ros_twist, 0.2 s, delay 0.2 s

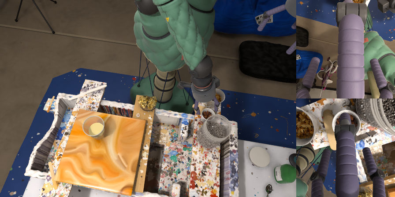R 472 -205 313, 30 16 -94, 82 -54 17, 67. L 492 -59 641, 0 0 -100, 0 -100 0, 102. Camera 618 -604 1075, -36 26 -89, 57 82 1

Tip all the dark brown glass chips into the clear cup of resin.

right_twist: {linear: {x: 0.044, y: 0.020, z: -0.108}, angular: {x: 0.00, y: 0.00, z: 0.00}}
right_gripper: {position: 0.067}
left_twist: {linear: {x: 0.000, y: 0.000, z: 0.000}, angular: {x: 0.00, y: 0.00, z: 0.00}}
left_gripper: {position: 0.102}
